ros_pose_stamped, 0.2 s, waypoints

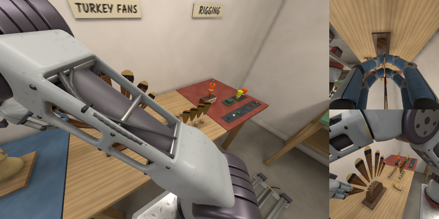R 750 353 264, 1 -57 -82, 100 0 1, 0, tips 18 -4 146, 18 7 145, -18 6 146, -18 -5 146. Base. Camera 276 147 590, 65 -38 -65, -51 -86 0
pose: {position: {x: 0.7505, y: 0.3526, z: 0.2644}, orientation: {x: 0.676, y: 0.673, z: -0.209, w: 0.214}}
gripper: {position: 0.0000}
thumb: {thumb_x: 0.0184, thumb_y: -0.0042, thumb_z: 0.1455}
index: {index_x: 0.0184, index_y: 0.0066, index_z: 0.1452}
middle: {middle_x: -0.0184, middle_y: 0.0057, middle_z: 0.1457}
ring: {ring_x: -0.0184, ring_y: -0.0052, ring_z: 0.1457}
base: {forward: 0.0000, left: 0.0000, turn_left: 0.000}

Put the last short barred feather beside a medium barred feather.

pose: {position: {x: 0.7513, y: 0.3458, z: 0.2571}, orientation: {x: 0.676, y: 0.673, z: -0.210, w: 0.215}}
thumb: {thumb_x: 0.0184, thumb_y: 0.0218, thumb_z: 0.1285}
index: {index_x: 0.0184, index_y: -0.0312, index_z: 0.1174}
middle: {middle_x: -0.0184, middle_y: -0.0331, middle_z: 0.1158}
ring: {ring_x: -0.0184, ring_y: 0.0329, ring_z: 0.1167}
